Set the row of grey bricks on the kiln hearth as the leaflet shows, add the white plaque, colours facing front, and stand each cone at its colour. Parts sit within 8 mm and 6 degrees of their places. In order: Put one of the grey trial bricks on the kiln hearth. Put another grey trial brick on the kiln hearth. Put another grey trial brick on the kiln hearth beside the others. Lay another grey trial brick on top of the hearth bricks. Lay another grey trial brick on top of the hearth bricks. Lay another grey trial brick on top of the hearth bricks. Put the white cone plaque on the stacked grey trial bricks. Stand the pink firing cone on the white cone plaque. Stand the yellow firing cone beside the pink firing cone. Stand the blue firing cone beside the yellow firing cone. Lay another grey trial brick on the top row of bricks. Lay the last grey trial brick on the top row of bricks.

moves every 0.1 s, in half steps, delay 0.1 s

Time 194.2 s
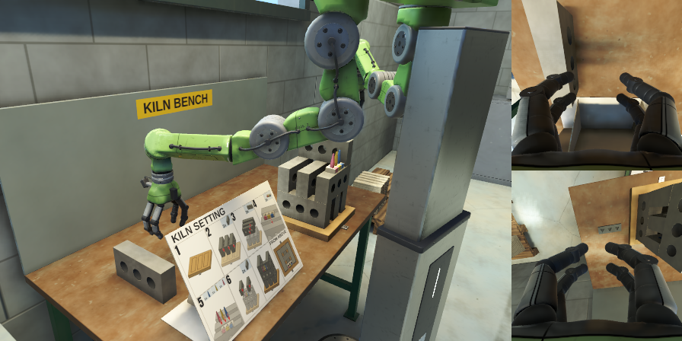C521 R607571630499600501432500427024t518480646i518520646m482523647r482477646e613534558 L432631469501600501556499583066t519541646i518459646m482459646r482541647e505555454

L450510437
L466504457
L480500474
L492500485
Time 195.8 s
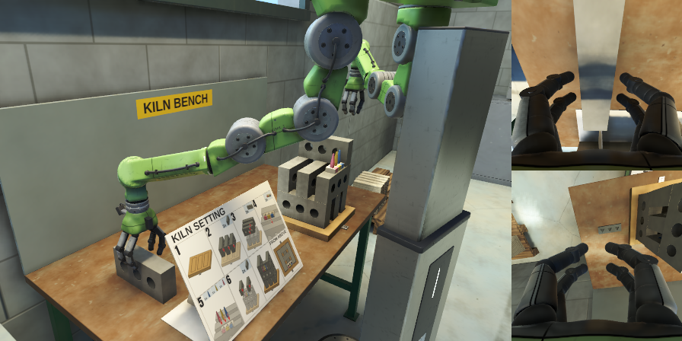C521 R607571630500600501432501427024t518480646i518520646m482523647r482477646e613534558 L422647457501600500556499583066t519541646i518459646m482459646r482541647e494557452

L503514499
L502506501
L502502501
hold
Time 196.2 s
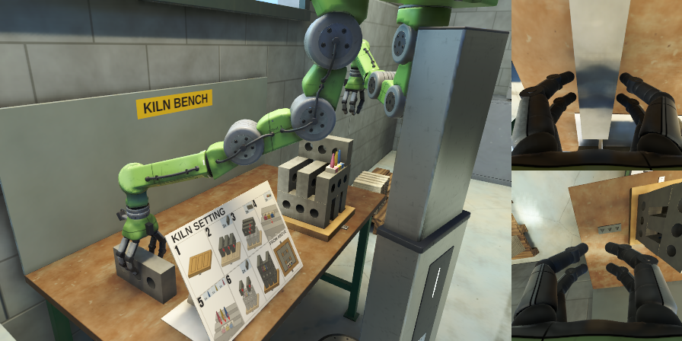C521 R607571629500600501432501427024t518480646i518520646m482523647r482477646e613534558 L422649457501600500556499583066t519541646i518459646m482459646r482541647e494558452

hold
L501498498
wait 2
L503498499
L504500502
L504500502
hold
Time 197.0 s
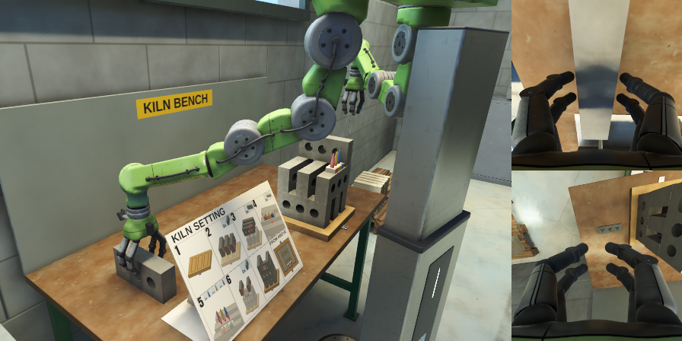C521 R607571630500600501432501427024t518480646i518520646m482523647r482477646e613534558 L422649457501600500556500583066t519541646i518459646m482459646r482541647e494558452

hold
Lt500495500i500505500m500505500r500495500
Lt500489500i500511500m500511500r500489500
Lt500488500i500512500m500512500r500488500
Lt500498500i500504500m500504500r500496500
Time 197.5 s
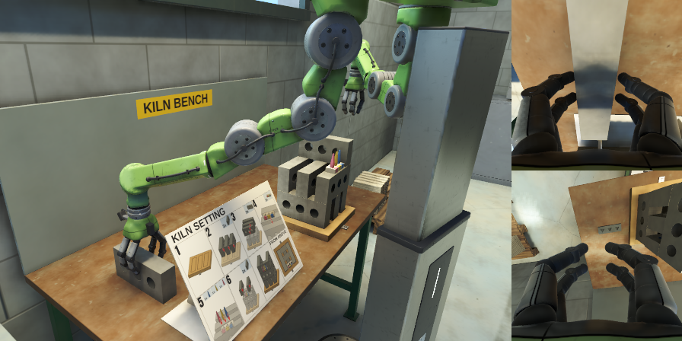C521 R607571630500600501432501427024t518480646i518520646m482523647r482477646e613534558 L422649457501600500556500583052t519533646i518466646m482465647r482535647e494558452

Lt500489498i500518496m500518496r500483496
Lt500476491i500536486m500536486r500466486
Lt500466485i500549475m500549475r500454475
Lt500468486r500455477
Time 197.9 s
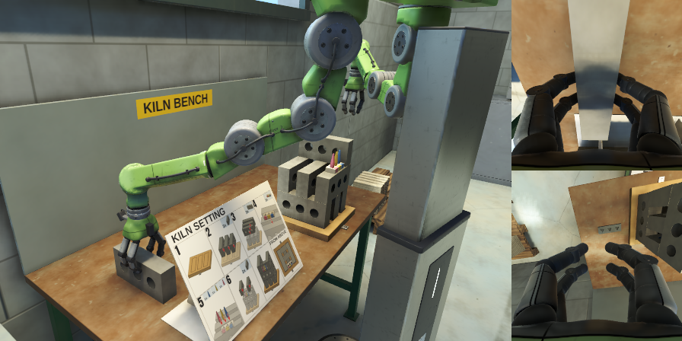C521 R607571629500600501432501427024t518480646i518520646m482523647r482477646e613534558 L422649457501600500556500583044t519529646i518469646m482469646r482529646e494558452

L502490501i500547476m500547476
L502480501
L502462501
L498436499
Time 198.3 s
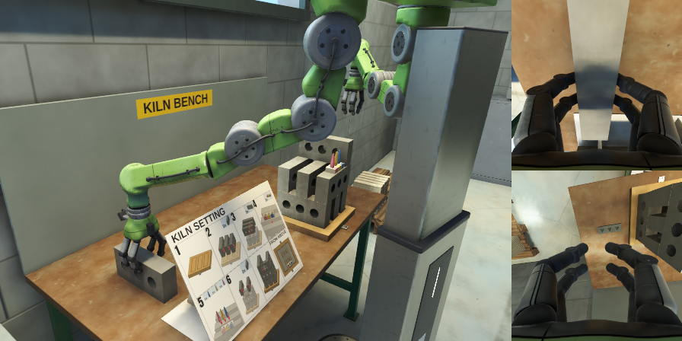C521 R606570629500600501432501427024t518480646i518520646m482523647r482477646e613534558 L423648457501600500556499583043t519528645i518469646m482469646r482528645e496558452

L496424498
L499422497
L502438501
L497458501
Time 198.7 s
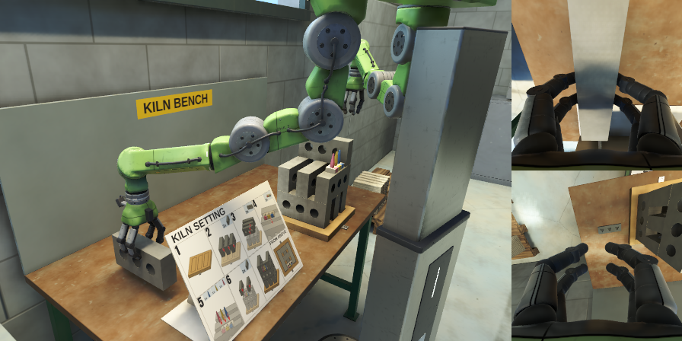C521 R607570629500600501432501427024t518480646i518520646m482523647r482477646e613534558 L423636457501600500556499583043t519528645i518469646m482469646r482528645e498555452

L497476501
hold
Le504512500
L503486499
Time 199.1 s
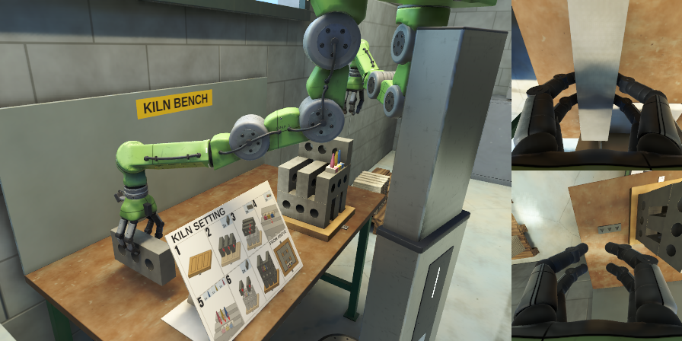C521 R606570629500600501432501427024t518480646i518520646m482523647r482477646e613534558 L422634457501600500556499583043t519528645i518469646m482469646r482528645e498555452

hold
hold
L517482518
L533476540
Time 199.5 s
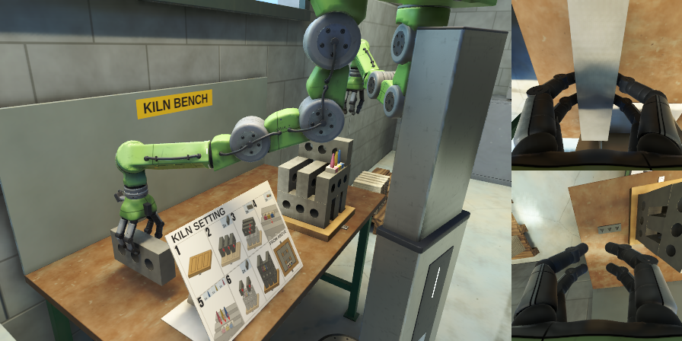C521 R606570629500600501432501427024t518480646i518520646m482523647r482477646e613534558 L423634458501600500556500583043t519528645i518469646m482469646r482528645e499556452

L553472562e547512518
L563468577e553516519
L568466584e553510519
L567464583e545502517
